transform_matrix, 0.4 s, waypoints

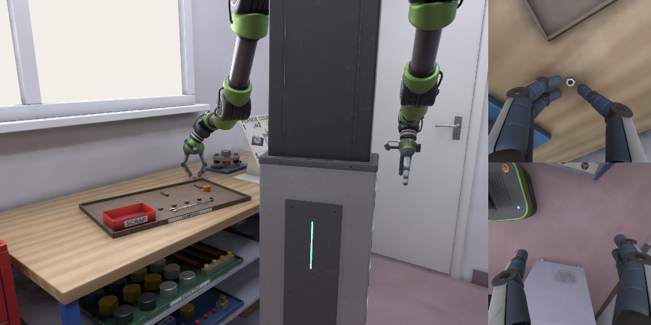R 600 -220 45, 0 0 -100, 100 0 0, 126, tips 0 -75 146, 12 74 147, -12 74 147. L 454 631 24, 0 0 -100, -46 89 0, 23, tips 0 20 145, 12 -20 146, -12 -19 147. Base. Camera -929 -129 436, 91 35 -23, 35 -94 -1
right matrix: 0.000 1.000 -0.003 0.600 1.000 0.000 -0.001 -0.220 -0.001 -0.003 -1.000 0.045; gripper: 0.126; thumb: 0.000 -0.075 0.146; index: 0.012 0.074 0.147; middle: -0.012 0.074 0.147
left matrix: -0.889 -0.457 -0.003 0.454 -0.457 0.889 0.002 0.631 0.002 0.003 -1.000 0.024; gripper: 0.023; thumb: 0.000 0.020 0.145; index: 0.012 -0.020 0.146; middle: -0.012 -0.019 0.147
base: 0.000 0.000 0.000

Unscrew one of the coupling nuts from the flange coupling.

right matrix: 0.000 1.000 -0.001 0.600 1.000 0.000 -0.001 -0.220 -0.001 -0.001 -1.000 0.045
left matrix: -0.820 -0.572 -0.002 0.457 -0.572 0.820 -0.009 0.630 0.007 -0.006 -1.000 0.068; gripper: 0.067; thumb: 0.000 0.046 0.145; index: 0.012 -0.045 0.146; middle: -0.012 -0.045 0.147
